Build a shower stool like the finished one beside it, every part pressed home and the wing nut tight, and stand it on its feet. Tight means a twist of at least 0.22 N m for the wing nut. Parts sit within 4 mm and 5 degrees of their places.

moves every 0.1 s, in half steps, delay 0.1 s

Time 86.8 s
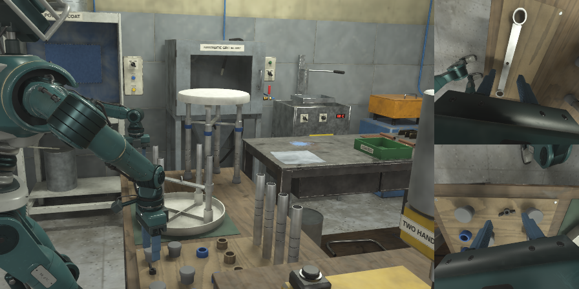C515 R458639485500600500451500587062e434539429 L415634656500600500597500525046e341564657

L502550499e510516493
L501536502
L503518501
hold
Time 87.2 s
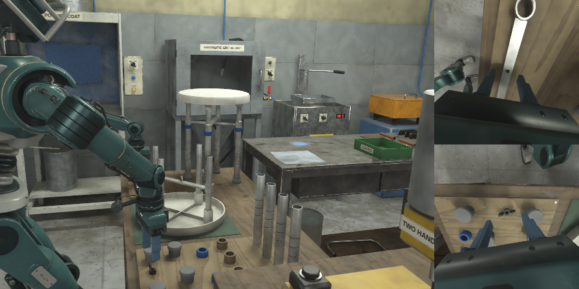C515 R458639485500600500451500587062e434539429 L415646657500600500597500525046e343569654

hold
hold
L499504503500502500500
L499508507
L501512506
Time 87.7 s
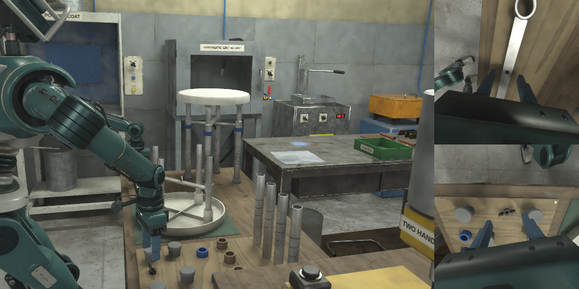C515 R458639485500600500451500587062e434539429 L415647657500600500597500525046e343569654

L500516504
L499516503
L500514500
hold
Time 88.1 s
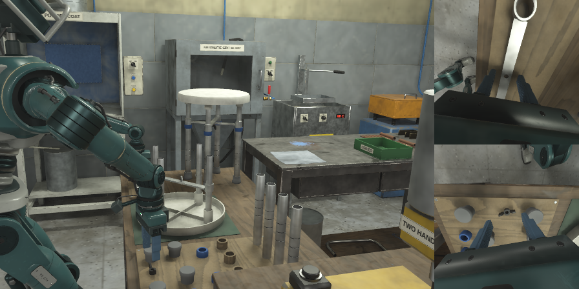C515 R458639485500600500451500587062e434539429 L415650658500600500597500525046e344570653

hold
hold
L500500500500500500460
L500500500500500500460
L500500500500500500460
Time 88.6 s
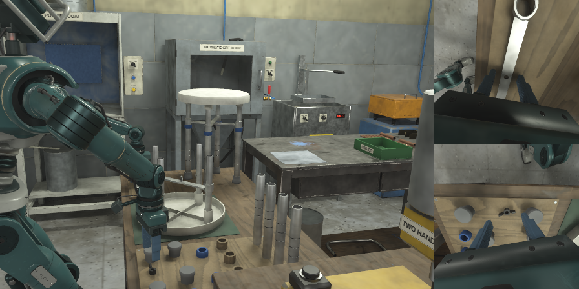C515 R458639485500600500451500587062e434539429 L415651658500600500597500525045e344571653

L500500500500500500464
hold
hold
hold
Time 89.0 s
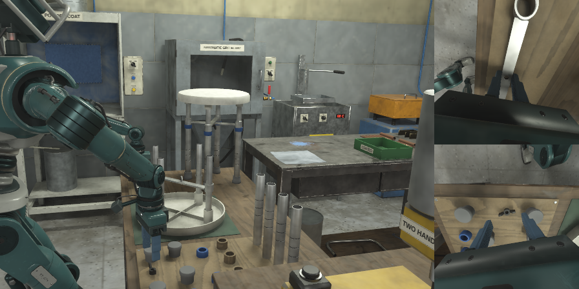C515 R458639485500600500451500587062e434539429 L415651658500600500597500525022e344571653

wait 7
L501486502
L501470502
L500452500
L496440497
L498424496
